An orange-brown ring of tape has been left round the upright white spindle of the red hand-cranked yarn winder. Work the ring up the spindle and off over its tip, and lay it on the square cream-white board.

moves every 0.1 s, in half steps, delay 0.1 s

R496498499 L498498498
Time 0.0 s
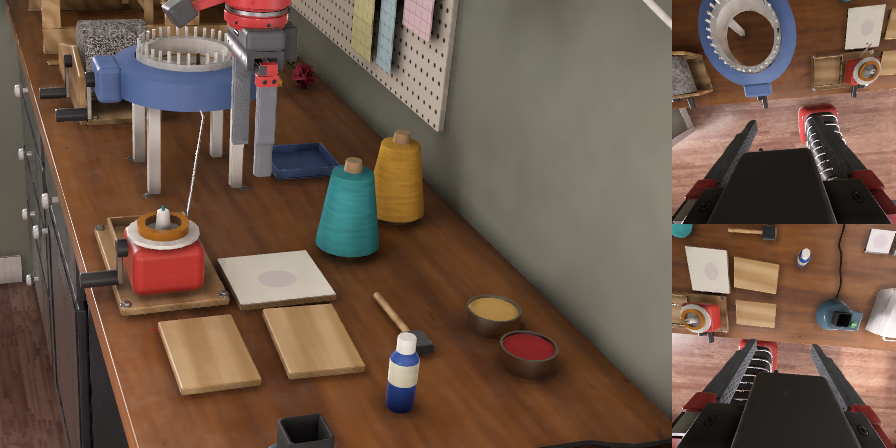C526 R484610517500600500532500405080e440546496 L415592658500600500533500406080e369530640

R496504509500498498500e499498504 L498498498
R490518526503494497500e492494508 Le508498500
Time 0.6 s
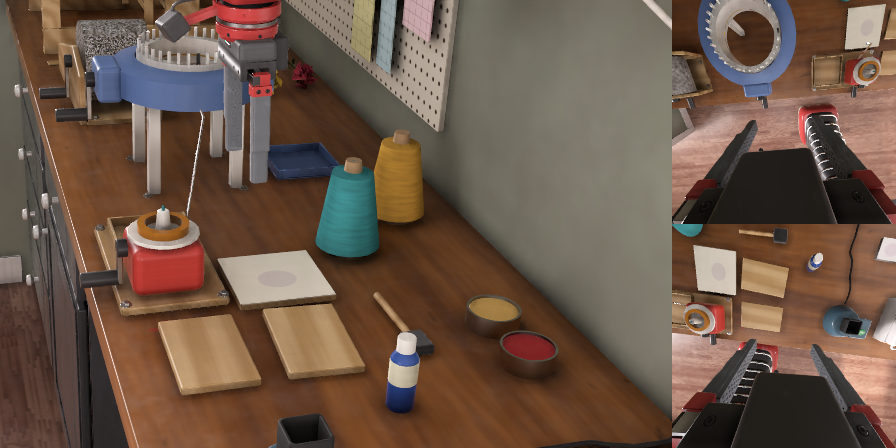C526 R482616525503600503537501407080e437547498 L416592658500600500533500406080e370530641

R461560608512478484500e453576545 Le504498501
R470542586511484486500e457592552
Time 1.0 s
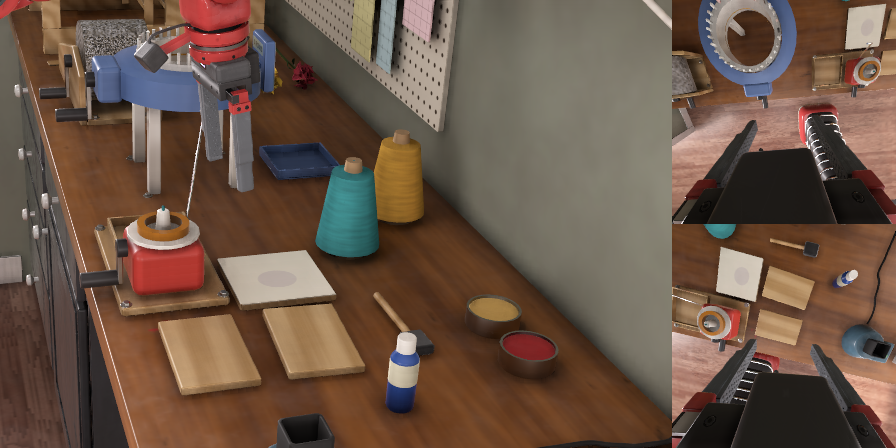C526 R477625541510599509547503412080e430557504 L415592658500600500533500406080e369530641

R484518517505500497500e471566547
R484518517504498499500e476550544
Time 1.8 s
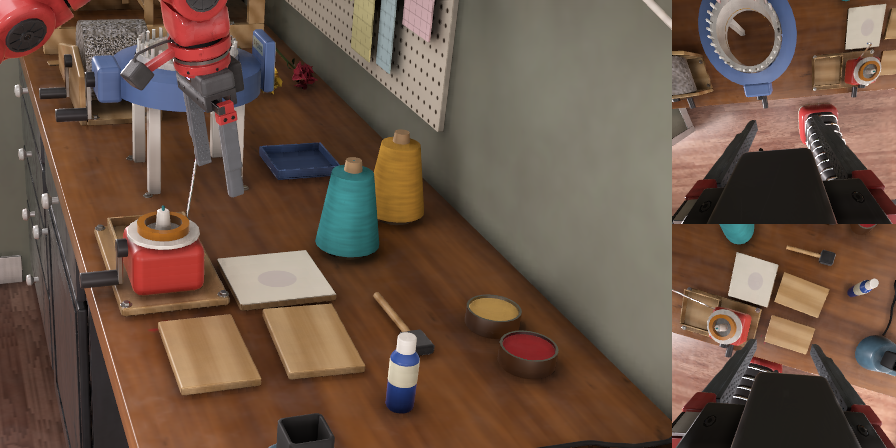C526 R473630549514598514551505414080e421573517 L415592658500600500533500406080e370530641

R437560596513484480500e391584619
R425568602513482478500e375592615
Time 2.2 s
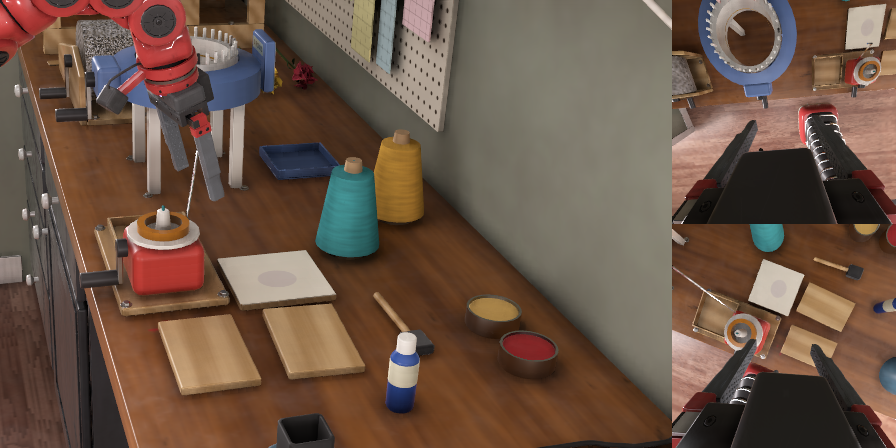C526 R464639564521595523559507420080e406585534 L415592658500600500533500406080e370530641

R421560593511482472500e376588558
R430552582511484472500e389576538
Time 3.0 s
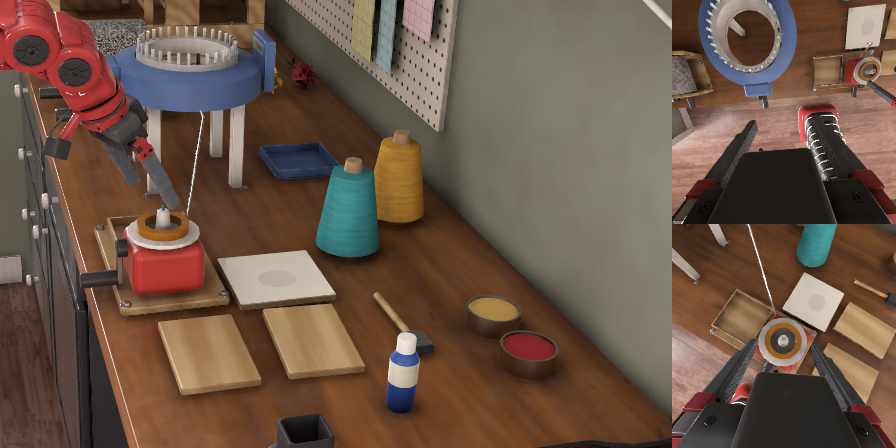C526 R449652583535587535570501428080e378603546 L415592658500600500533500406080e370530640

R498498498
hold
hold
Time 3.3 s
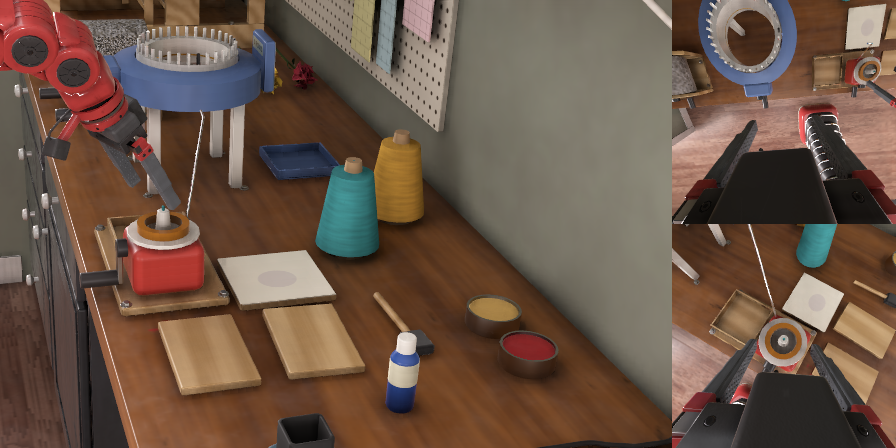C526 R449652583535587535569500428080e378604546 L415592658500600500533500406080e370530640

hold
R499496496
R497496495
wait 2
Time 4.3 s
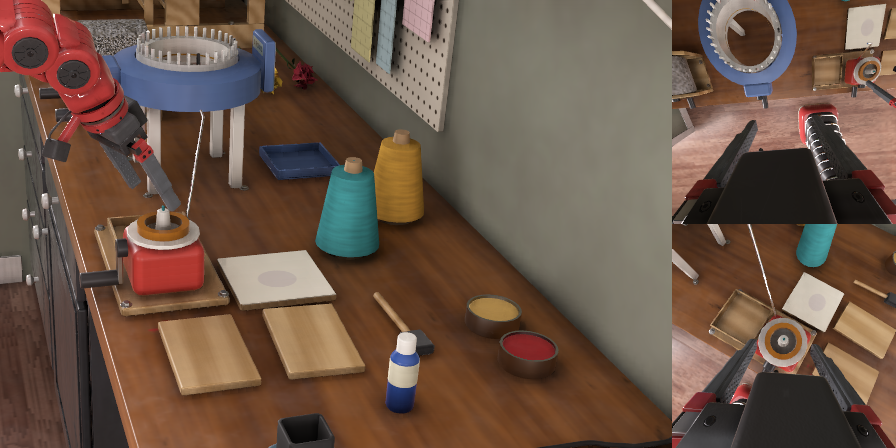C526 R449654583536587534569500428080e378604546 L415592658500600500533500406080e370530640

R511550507
R509542504
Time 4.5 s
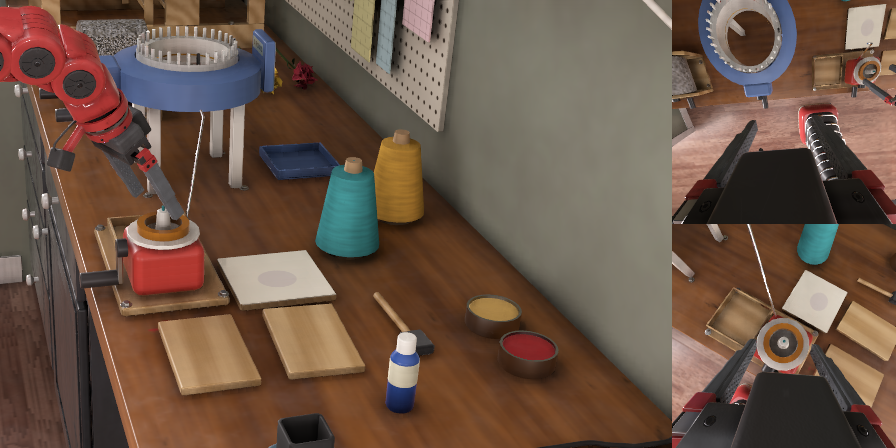C526 R450657584535587534569500428080e379606545 L415592658500600500533500406080e370530640

R503532503
R502524502
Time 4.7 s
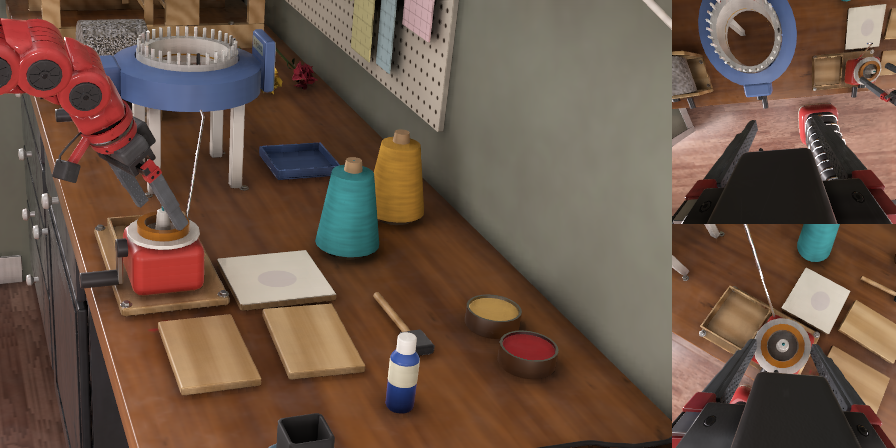C526 R451662585535587534569500428080e380608544 L415592658500600500533500406080e370530640

hold
hold
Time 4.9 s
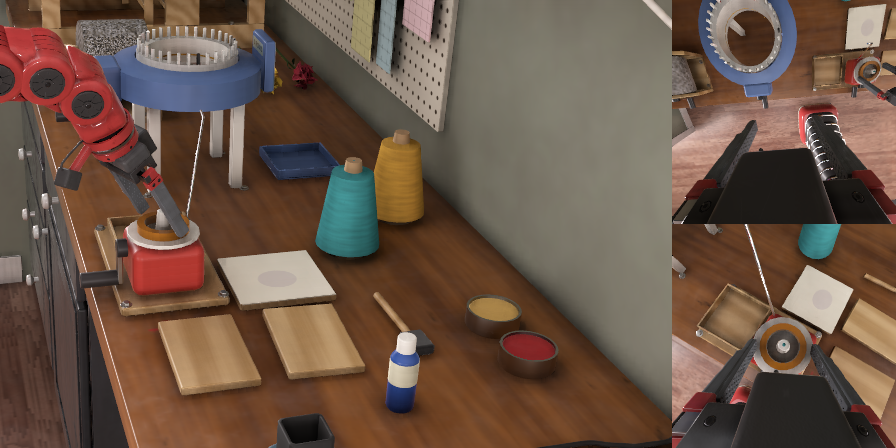C526 R451663585535587534569500428080e381609544 L415592658500600500533500406080e370530640

hold
R497498497502500500476
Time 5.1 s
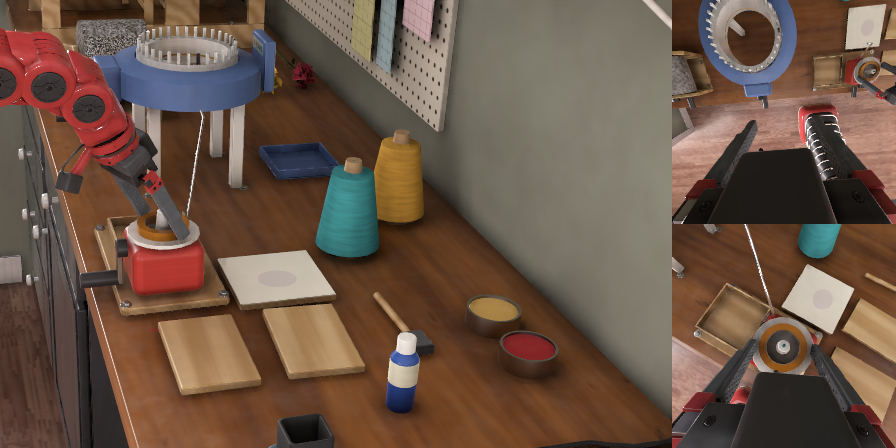C526 R452665585535587534569500428080e381610543 L415592658500600500533500406080e370530640

hold
hold
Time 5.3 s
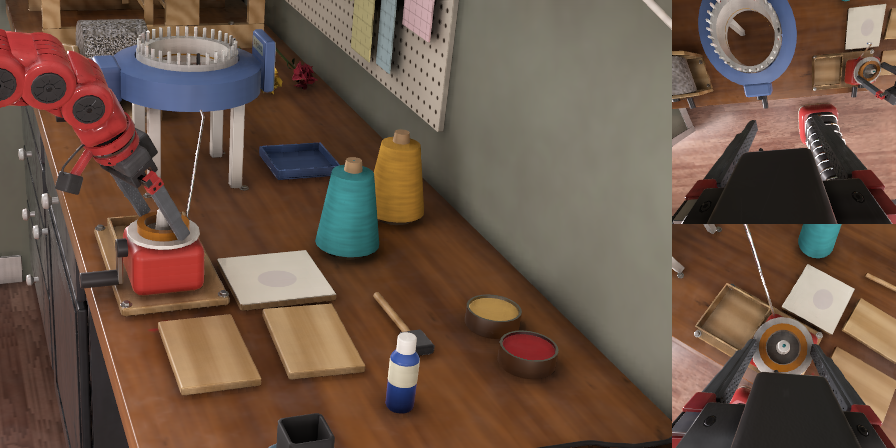C526 R452665585535587535569500428080e381610543 L415592658500600500533500406080e370530640

R498498498
hold
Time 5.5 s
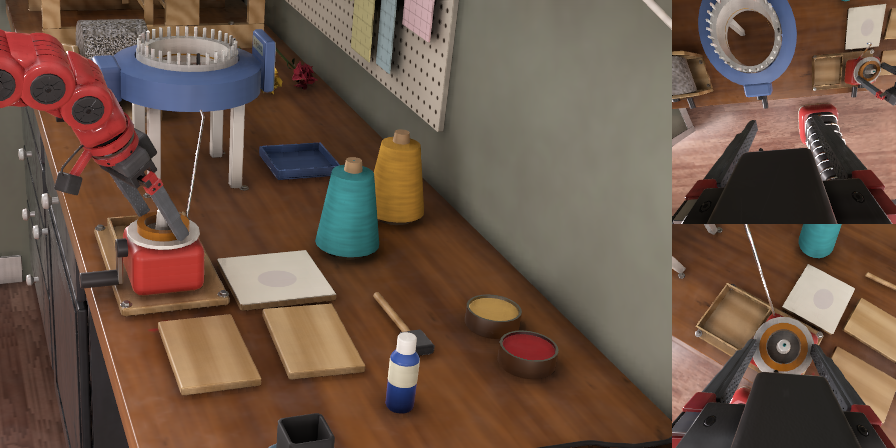C526 R451665585535587535569501428080e381610543 L415592658500600500533500406080e370530640

hold
R498496498
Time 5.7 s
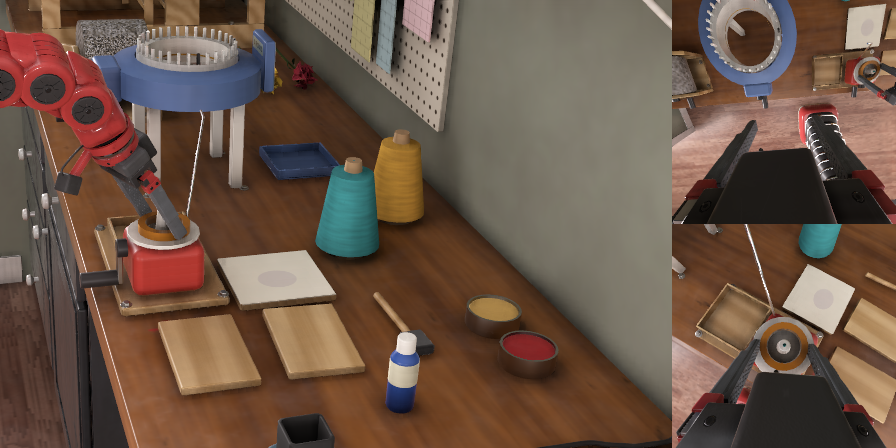C526 R451665585535587535569501428070e381610543 L415592658500600500533500406080e370530640

R498484498
R497470497
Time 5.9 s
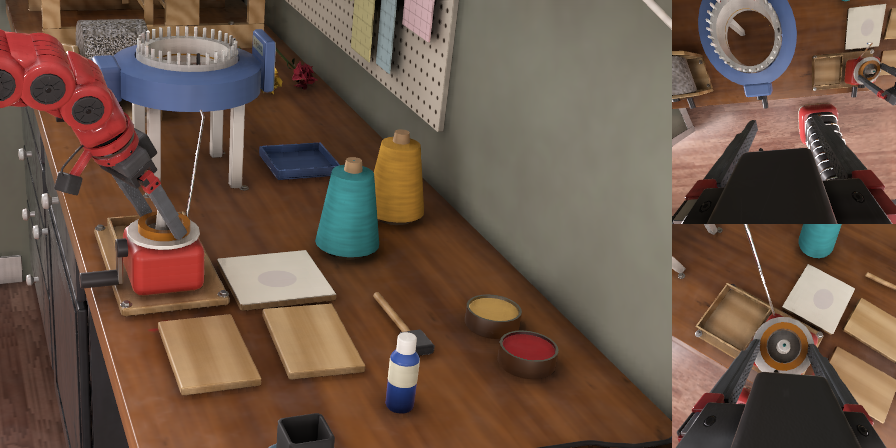C526 R451665585535587535569501428070e381610543 L415592658500600500533500406080e370530640

R497448497
R497432497
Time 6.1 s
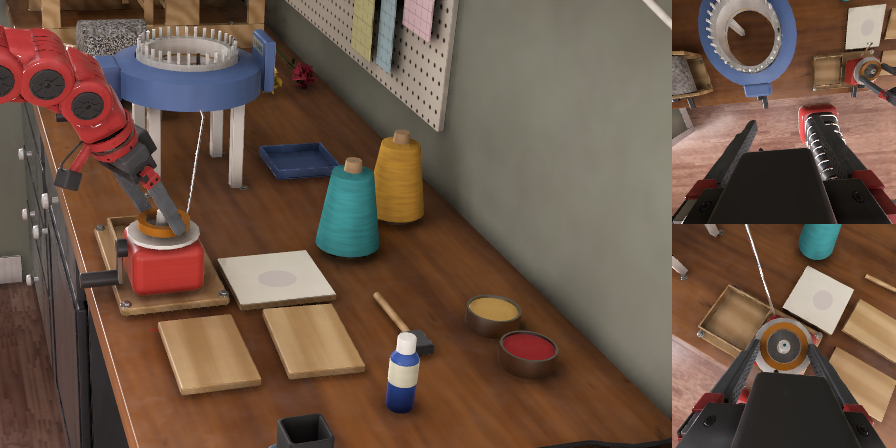C526 R451663585535587535569501428070e381609544 L415592658500600500533500406080e370530640

R498430498
R498442500498500500500
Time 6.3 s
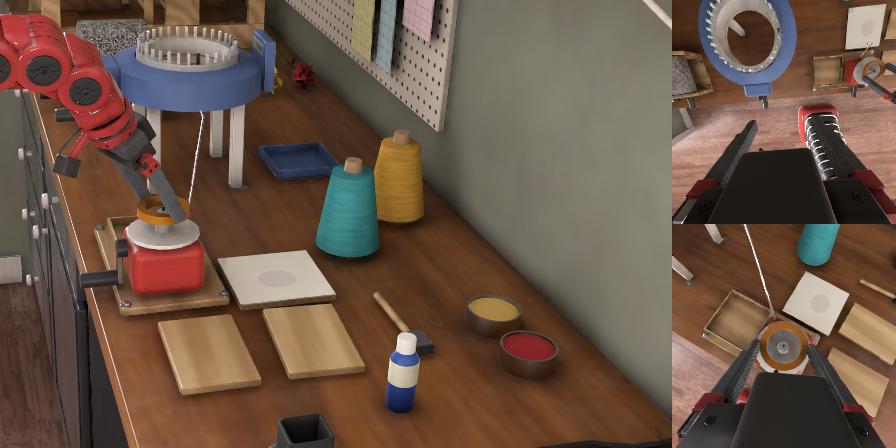C526 R451657585535587535569501428070e380607545 L415592658500600500533500406080e370530640

R502462500
R502478498
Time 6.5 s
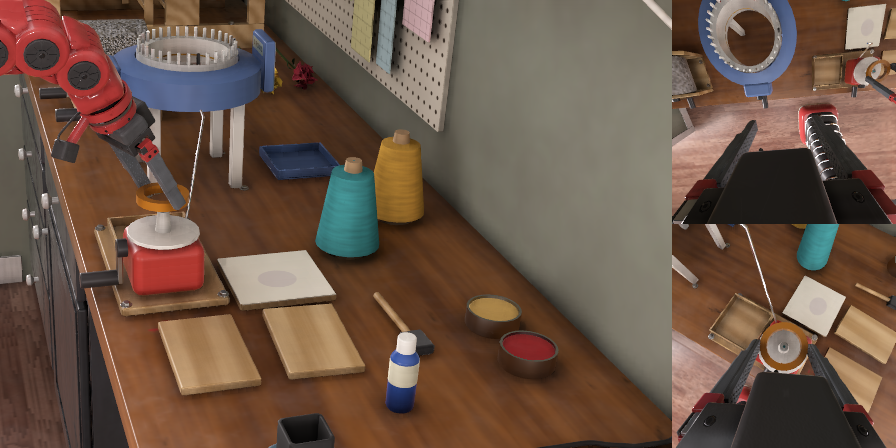C526 R451653585535587535569501428070e380604546 L415592658500600500533500406080e370530640

hold
hold
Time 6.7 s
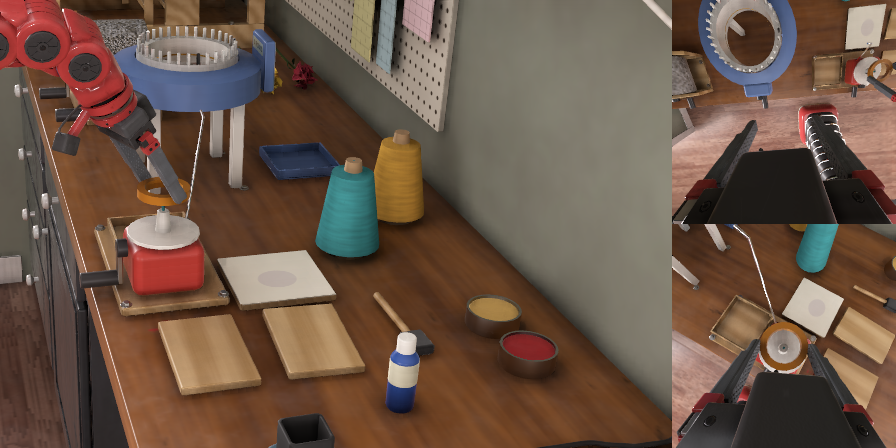C526 R451652586536587535569500428070e381603546 L415592658500600500533500406080e370530640

hold
hold
R516498500
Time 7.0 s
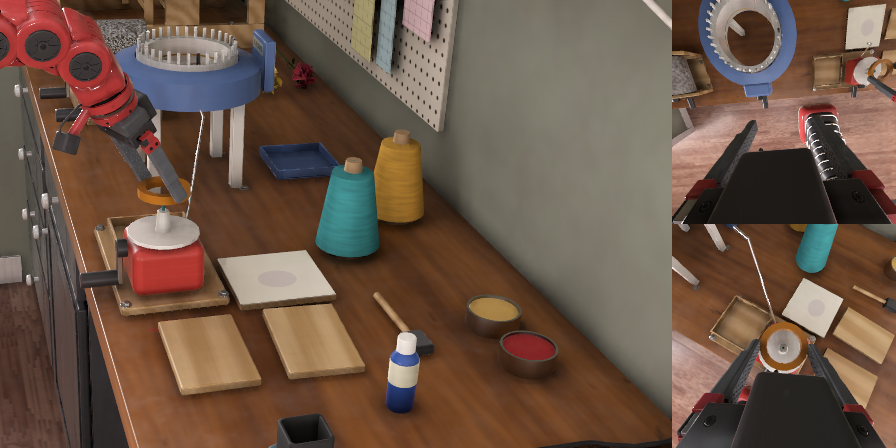C526 R451651585536587535569500428070e381603546 L415592658500600500533500406080e370530640

R540498503
R575498505
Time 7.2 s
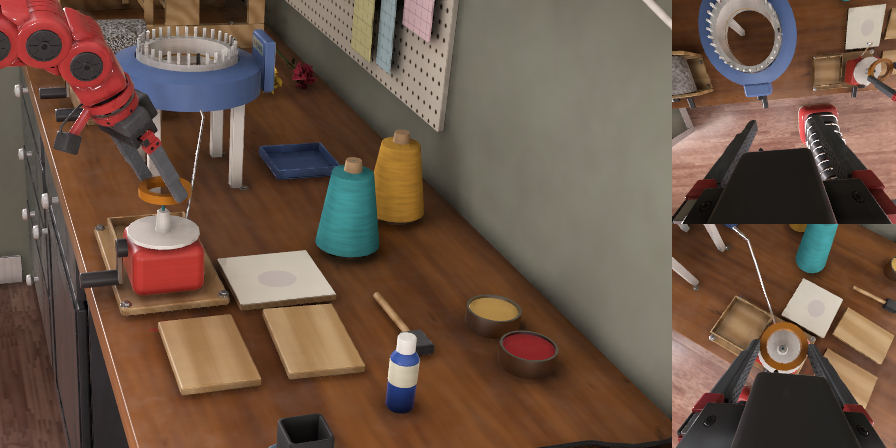C526 R452651586536587534569500428070e381603546 L415592658500600500533500406080e370530640

R601500507502498500500
R623496512
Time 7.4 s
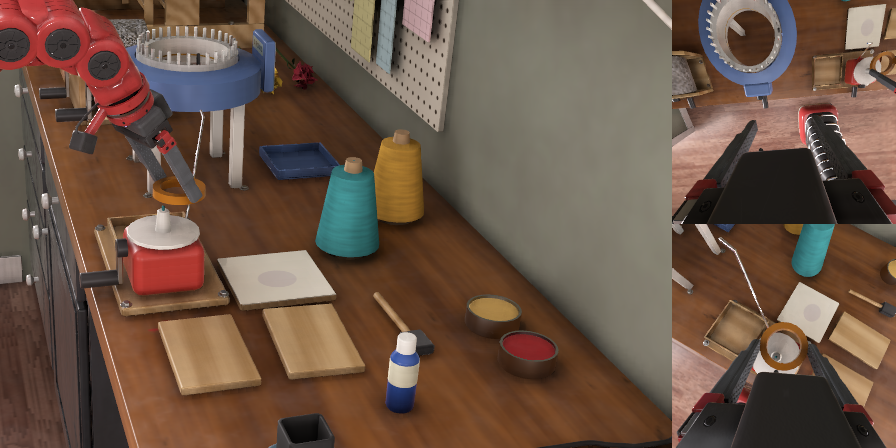C526 R456652586536587534569500428070e386602545 L415592658500600500533500406080e370530640

R629496517e661458449
R622494522e655448459
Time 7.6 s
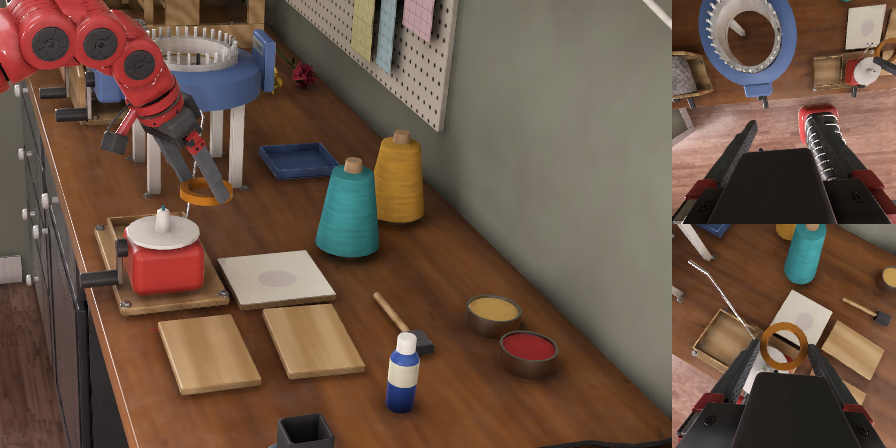C526 R468651588536587534570499428070e397601542 L415592658500600500533500406080e370530640

R609496525e641436477
R592494527e620422495
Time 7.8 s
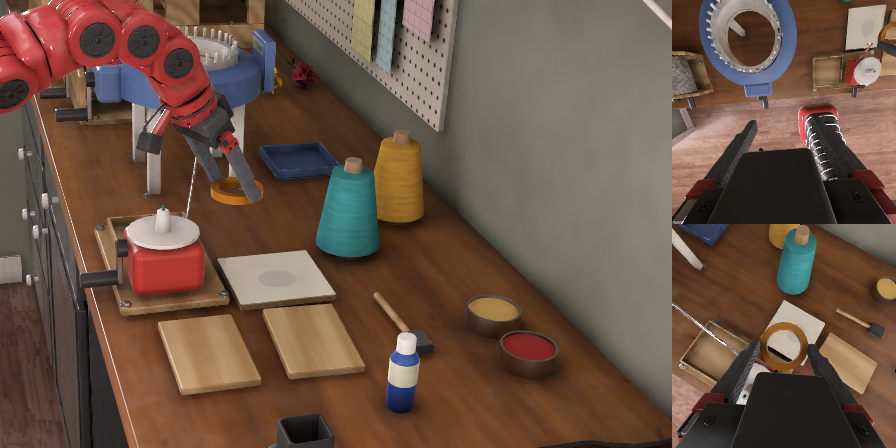C526 R478652591535587534570499429070e410597539 L415592658500600500533500406080e369530640

R572492525e597414508 L497496497
R552490516e569420514
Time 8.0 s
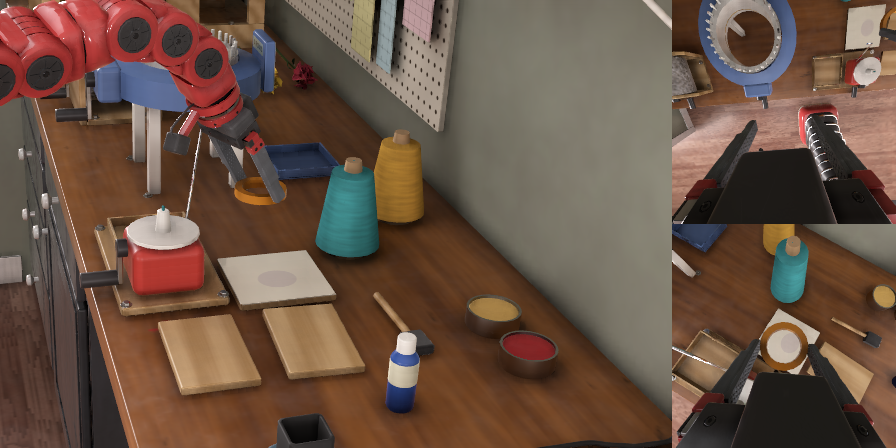C526 R485652593535587534570500429070e420591538 L415592658500600500533500406080e369530640

Re541444509
hold
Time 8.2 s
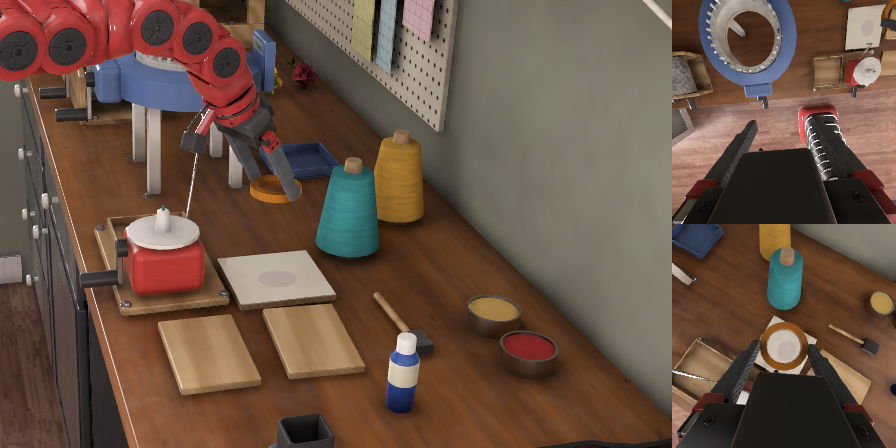C526 R490652595535587535570500429070e426585539 L415592658500600500533500406080e369530640

L497498495
hold
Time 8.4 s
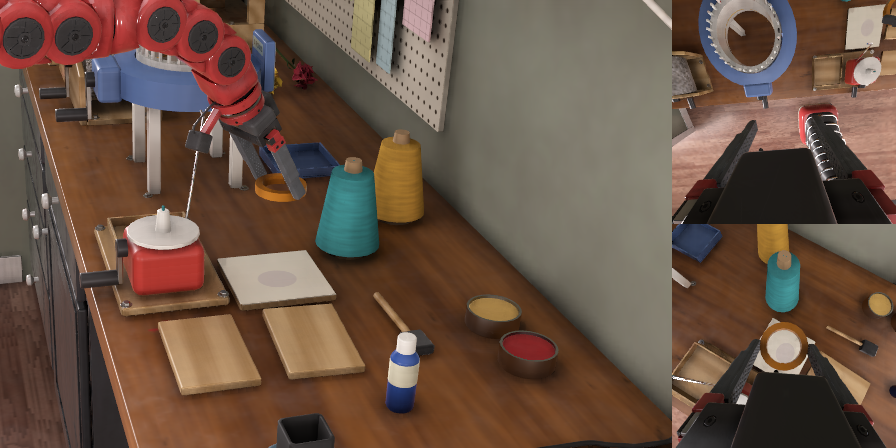C526 R491652595536587535570500428070e428582539 L415592658500600500533500406080e369530641

R497498497
hold
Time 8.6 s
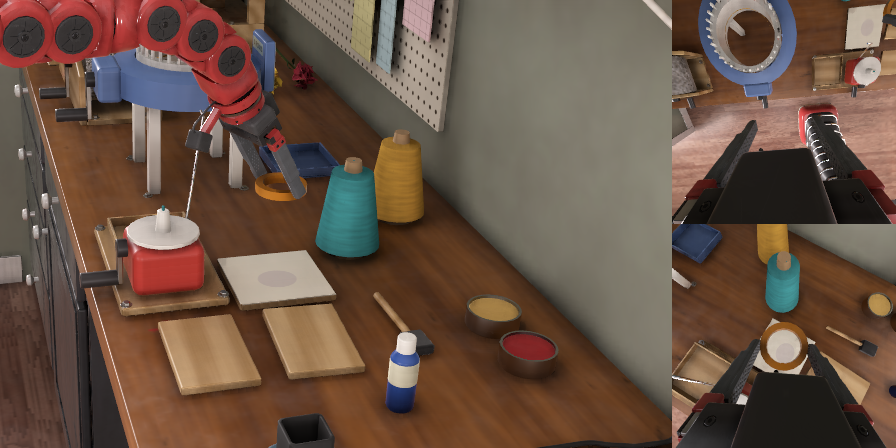C526 R491651595536587535570501428070e428582539 L415592658500600500533500406080e369530640

hold
R497500495 L498500498
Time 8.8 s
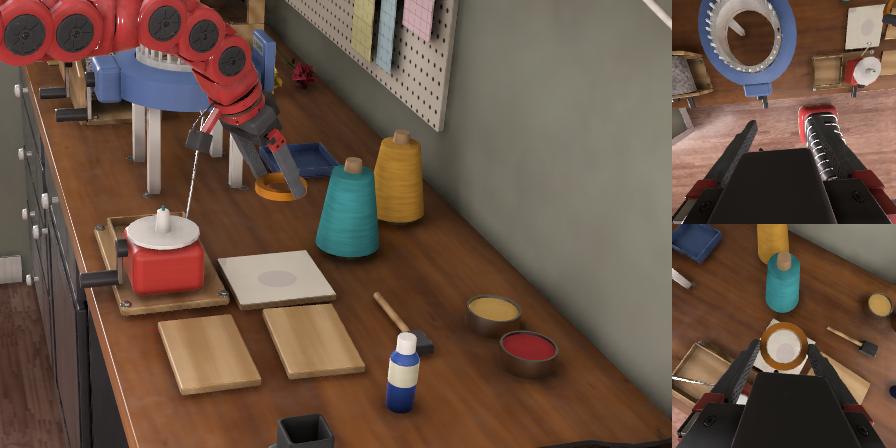C526 R491652595535587535570501428070e428582539 L415592658500600500533500406080e369530640

R497510495e503506505 L497508497e506512499
R497524495e503522505 L497522495e506526499
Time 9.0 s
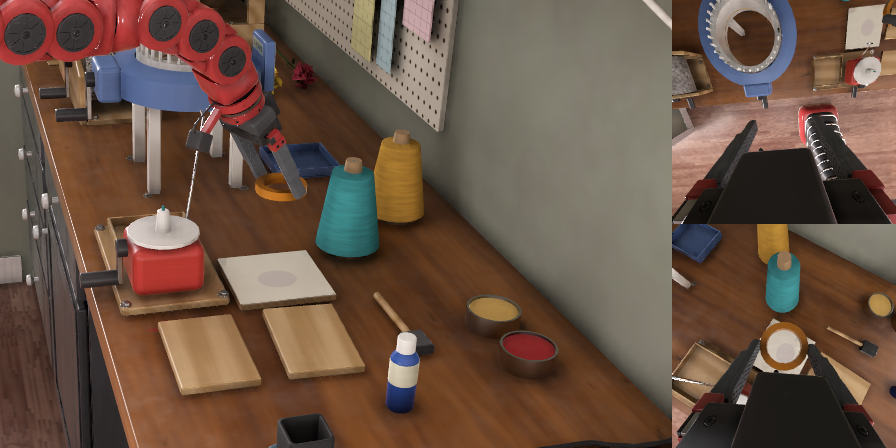C526 R491652595535587535570501428070e428582539 L415592658500600500533500406080e369530640

R497542497e505534505 L497540495e504542499
R497556495e505542505 L498556498e505556497
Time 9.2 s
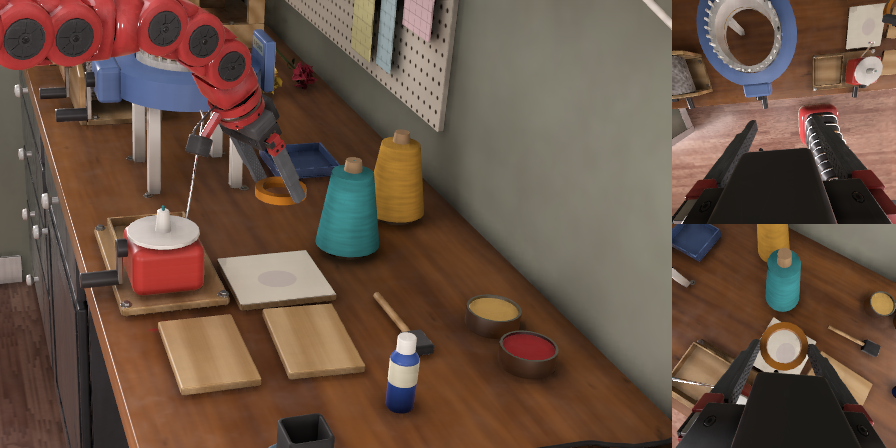C526 R491654595535587535570501428070e428583540 L415594658500600500533500406080e369532641

R497558497e507542506 L498558498e504556499
R497554495e507544504 L498556498e504556499
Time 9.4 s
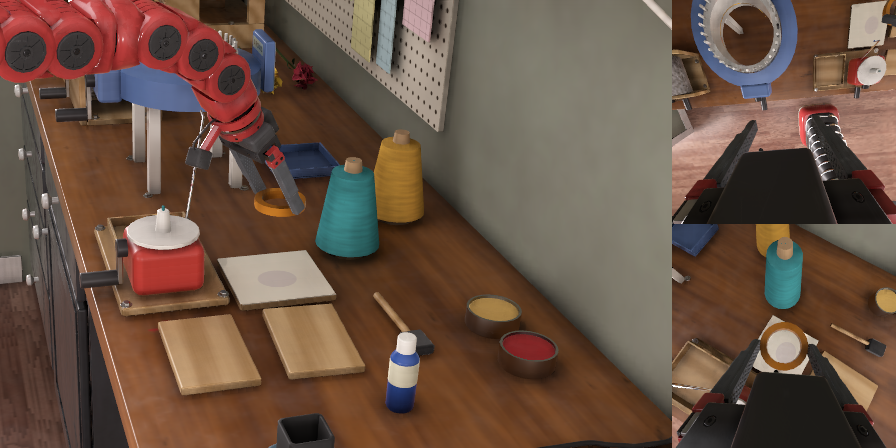C526 R491659595535587535570501428070e428587540 L415599658500600500533500406080e369536640

R497550497e505544503 L498552498e504552499
R497548497e503546503 L497550497e506550499
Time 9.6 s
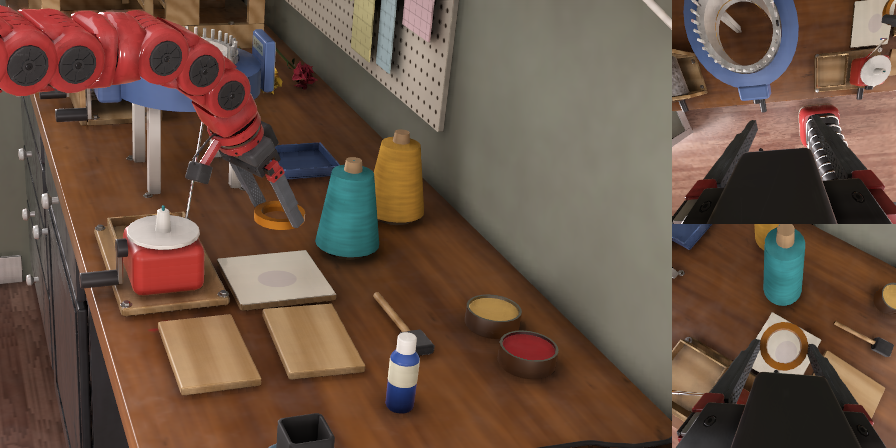C526 R491664595535587535570501428070e428591540 L415604658500600500533500406080e369540640

R497548497e503546505 L497550497e506550499
R499544496e505544503 L499544496e504548499
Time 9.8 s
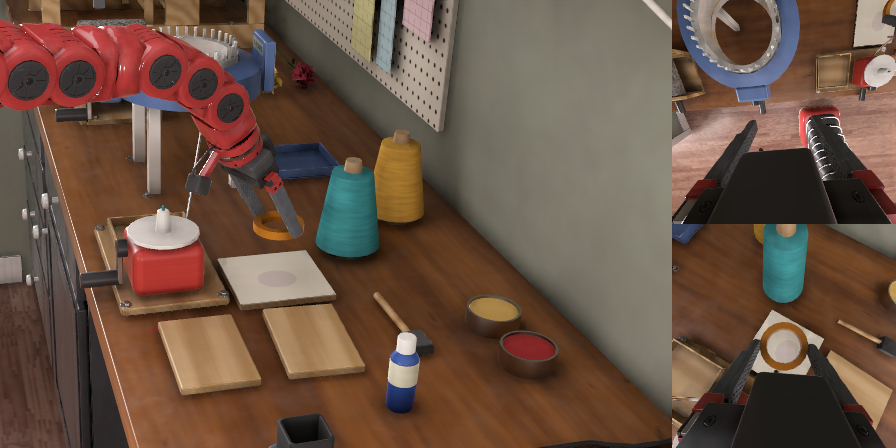C526 R491668595535587535570501428070e428595540 L415608658500600500533500406080e369544640

R497548497e503544505 L498548498e506550499
R497546497e505540505 L498546498e506548499
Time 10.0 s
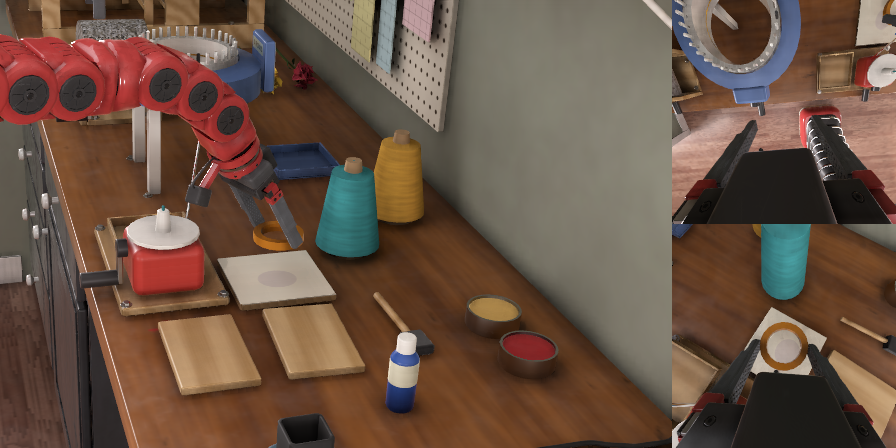C526 R491671595535587535570501428070e428599540 L415612658500600500533500406080e369548640

R497544497e503540503 L497544497e504544499
R497546497e503542503 L497548495e504548499
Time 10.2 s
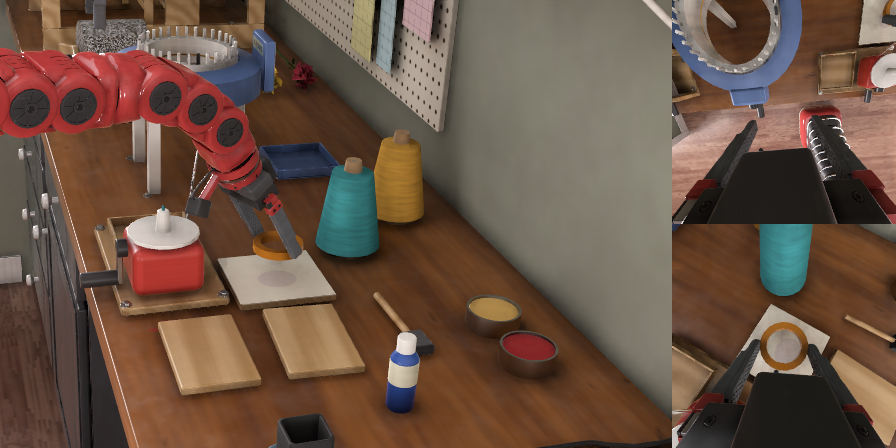C526 R491675595535587535570501428070e428603540 L415616658500600500533500406080e369552641

R497544495e503544503 L497546497e504548499
R497544495e503542503 L499544496e506548499
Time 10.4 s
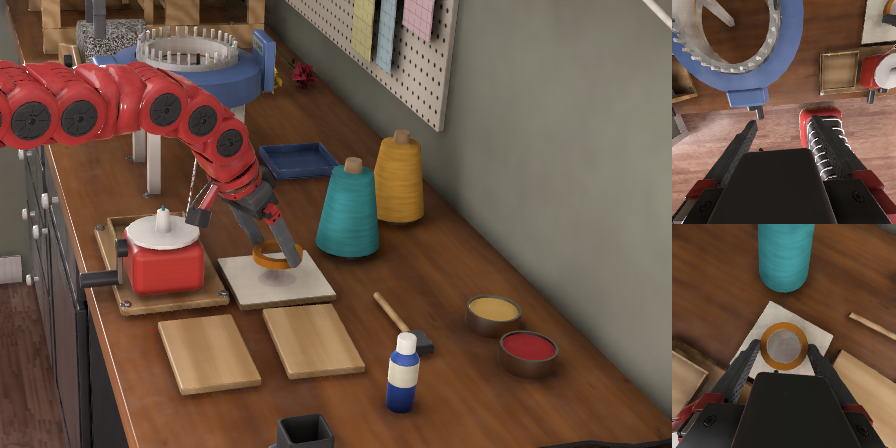C526 R491678595535587535570501428070e428606540 L415619658500600500533500406080e369556640

R497536497e502540502 L498536498e506540499
Re502534500 Le506530499
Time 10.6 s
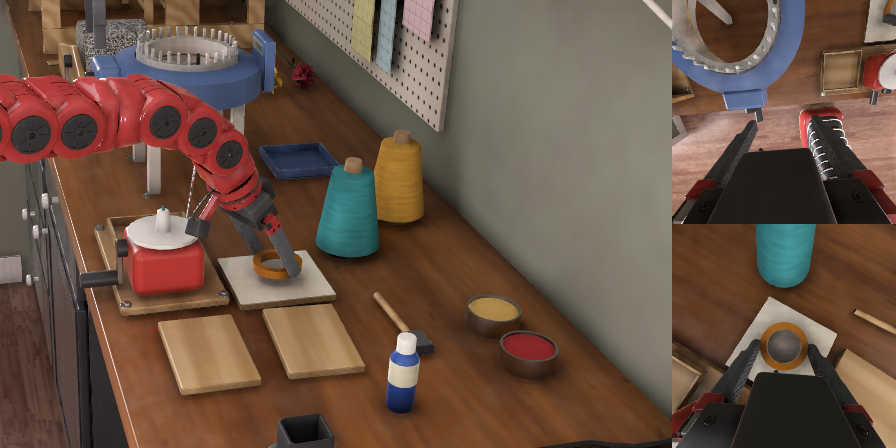C526 R491682595535587535570501428070e428610540 L415623658500600500533500406080e369560640

hold
hold
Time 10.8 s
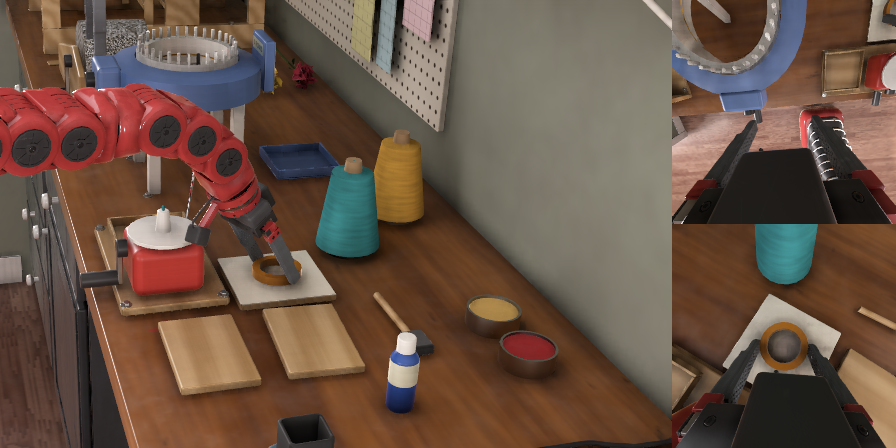C526 R491685595536587535570501428070e428614540 L415625658500600500533500406080e369563641

L499498496
hold
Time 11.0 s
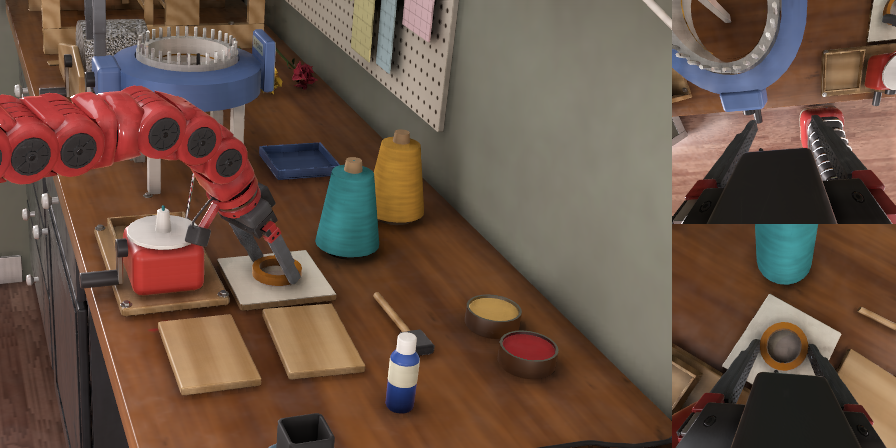C526 R491685595536587535570501428070e428616539 L415625658500600500533500406080e369564641

R497500495
hold
R497500495500500500514
hold
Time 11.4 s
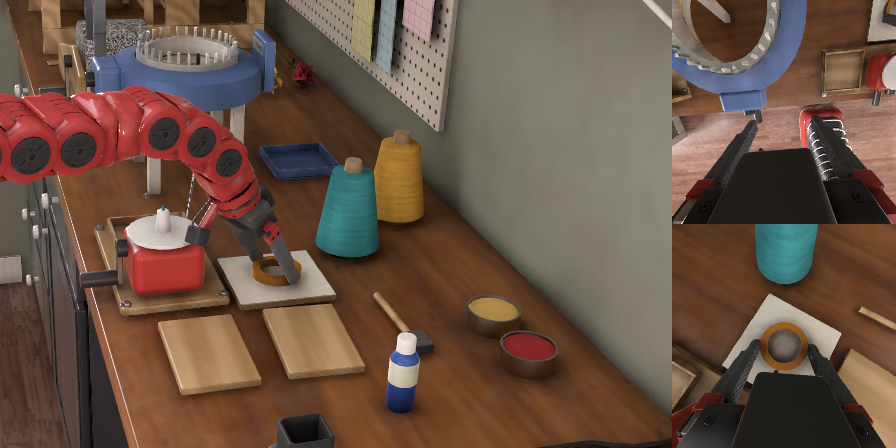C526 R491685595535587535570501428070e428615539 L415626658500600500533500406080e369564641

hold
hold
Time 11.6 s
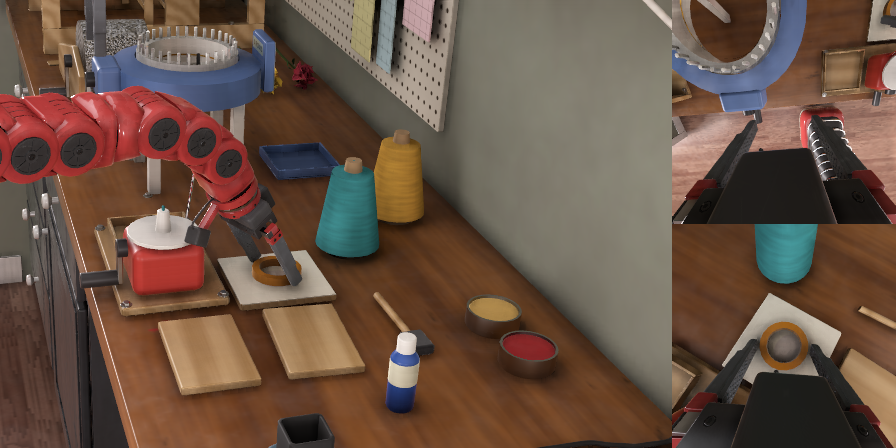C526 R491685595535587535570501428080e428616539 L415626658500600500533500406080e370564641

R497496497
R497484497
R497470497
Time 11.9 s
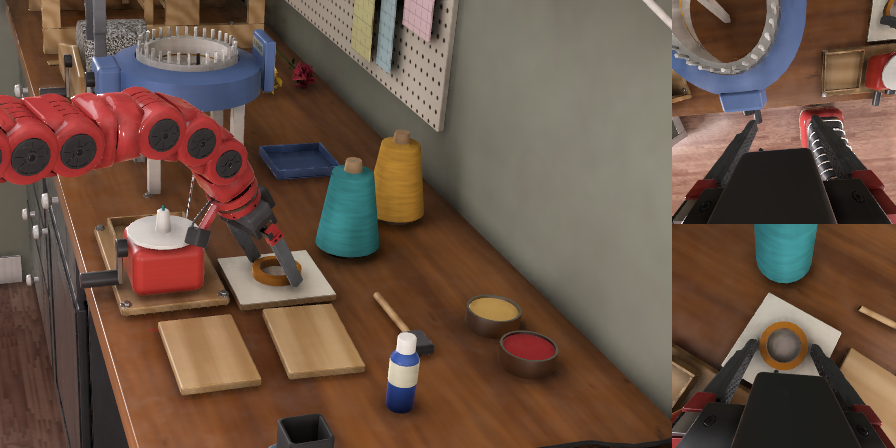C526 R491685595535587535570501428080e428616539 L415626658500600500533500406080e370564641

R498442498
R500416498
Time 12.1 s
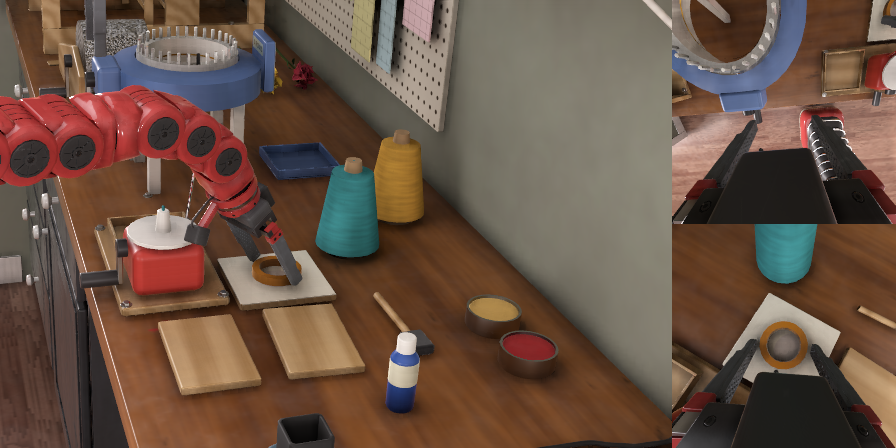C526 R490684594535587535570501428080e428616539 L415626658500600500533500406080e369564641

R497400497
R498394498
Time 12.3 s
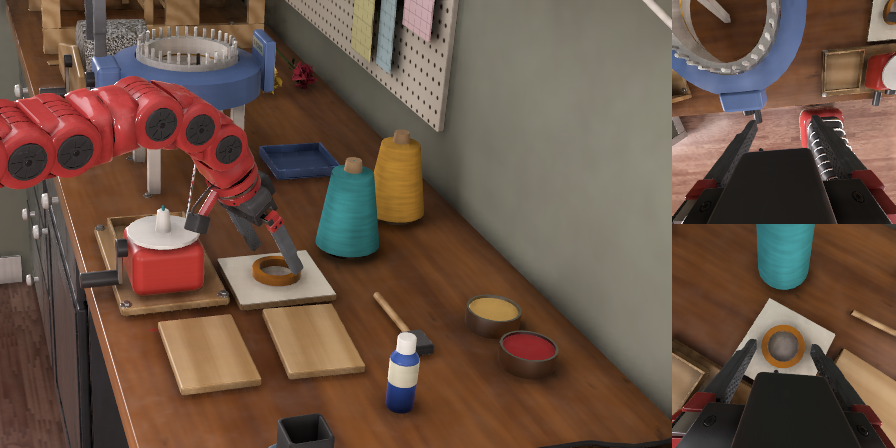C526 R491680595536587535570501428080e427615539 L415626658500600500533500406080e369564641

R494410499
R496428499
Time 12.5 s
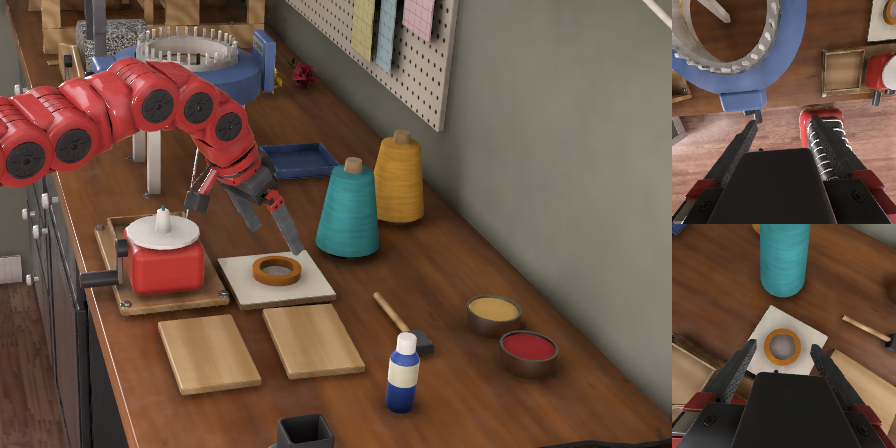C526 R491670594536586535569501428080e426613539 L415626658500600500533500406080e370564641

R496454499
hold
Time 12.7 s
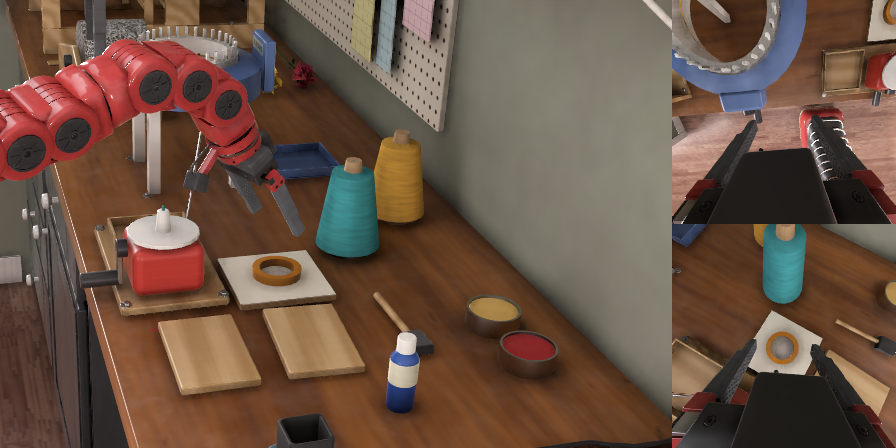C526 R490664594536586535570501428080e427610539 L415626658500600500533500406080e370564641

hold
hold
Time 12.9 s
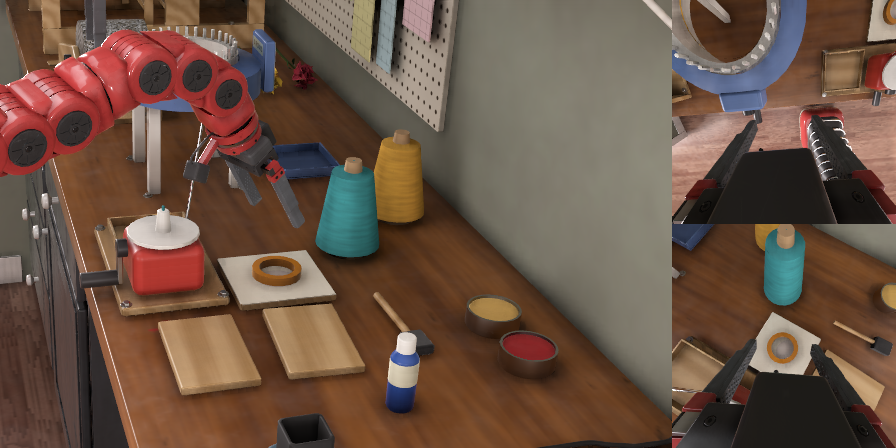C526 R490662594536587535570501428080e427608539 L415626658500600500533500406080e370564641

hold
hold
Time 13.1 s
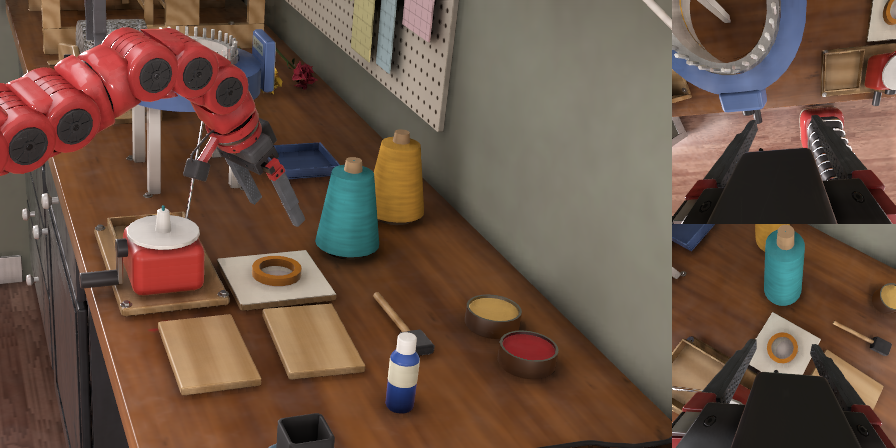C526 R490661594535587535570501428080e427608539 L415626658500600500533500406080e370564641

hold
hold
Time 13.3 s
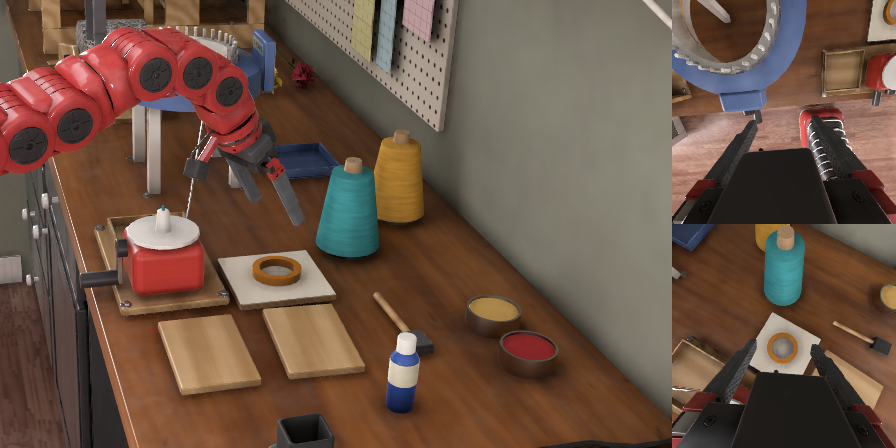C526 R490661594535587535570501428080e427608539 L415626658500600500533500406080e370564641

hold
hold
